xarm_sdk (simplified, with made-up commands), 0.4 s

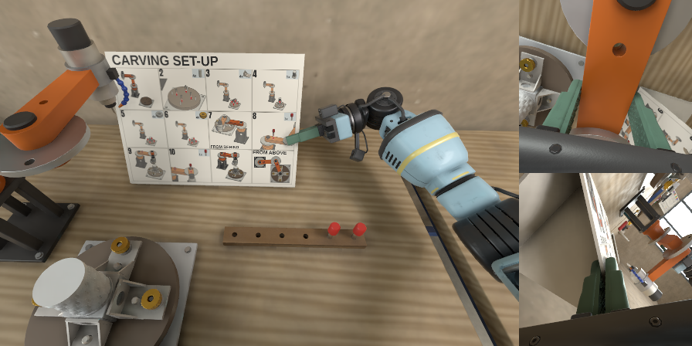R 613 -75 110, -14 94 -30, -87 3 50, 3. L 442 401 239, 0 0 -100, 100 7 0, 49. Base. Head 0 50. Camera 210 1 467, 64 0 -77, 0 -100 0
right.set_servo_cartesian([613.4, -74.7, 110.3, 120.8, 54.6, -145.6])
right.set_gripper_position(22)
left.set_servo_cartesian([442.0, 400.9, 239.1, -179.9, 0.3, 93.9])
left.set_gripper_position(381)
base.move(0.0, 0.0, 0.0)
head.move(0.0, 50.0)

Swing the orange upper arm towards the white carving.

right.set_servo_cartesian([608.9, -5.7, 109.1, 121.2, 54.8, -145.1])
right.set_gripper_position(0)
left.set_servo_cartesian([441.6, 398.2, 239.0, -179.9, 0.7, 93.8])
left.set_gripper_position(305)
base.move(-0.1, 0.0, 0.0)
head.move(0.1, 50.0)
